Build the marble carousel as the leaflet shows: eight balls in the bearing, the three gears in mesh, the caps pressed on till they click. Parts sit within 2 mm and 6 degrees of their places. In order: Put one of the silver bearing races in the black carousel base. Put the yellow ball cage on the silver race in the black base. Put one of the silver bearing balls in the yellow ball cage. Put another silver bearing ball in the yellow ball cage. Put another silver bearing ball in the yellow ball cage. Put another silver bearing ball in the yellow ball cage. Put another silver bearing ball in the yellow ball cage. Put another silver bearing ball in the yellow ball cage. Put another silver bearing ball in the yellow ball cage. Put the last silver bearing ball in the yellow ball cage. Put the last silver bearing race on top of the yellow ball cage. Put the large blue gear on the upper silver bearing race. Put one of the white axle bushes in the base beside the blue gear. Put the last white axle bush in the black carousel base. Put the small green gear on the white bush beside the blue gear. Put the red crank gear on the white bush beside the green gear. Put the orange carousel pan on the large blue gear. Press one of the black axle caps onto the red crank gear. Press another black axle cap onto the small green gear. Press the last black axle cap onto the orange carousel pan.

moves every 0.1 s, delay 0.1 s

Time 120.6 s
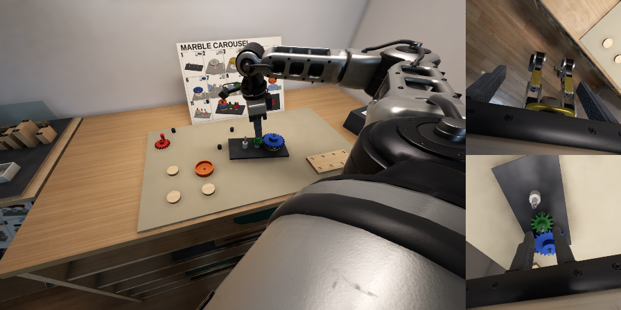C546 R521587360517598500500500600028e579533333 L429533255500600500570500571110e393499196 E454546

R463498502501525502500
R457502503501528502500
R454503502501528503500
R453503502502527504500
R454504503503527504500e468502509
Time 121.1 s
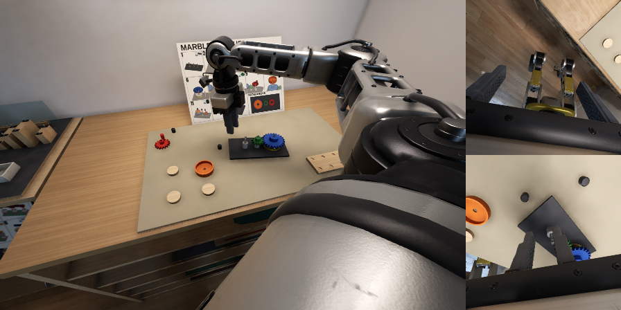C546 R499586361511599494546500589028e563534341 L429533255500600500570500571110e393499196 E454546

R458504503503528504500e470500507
R462504503504528504500
R461505503504528503500
R458506503504529503500
R457506502504529502500
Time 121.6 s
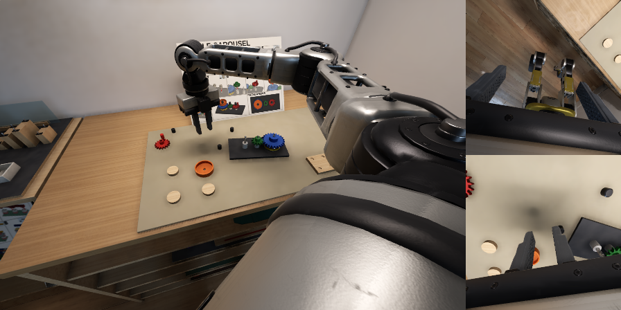C546 R475589363503600496585500552028e545536345 L429533255500600500570500571110e393499196 E454546

R457505503503528501500
R457505503502528501500
R457505503502529501500
R457505502501529500500
R459505502501527500500
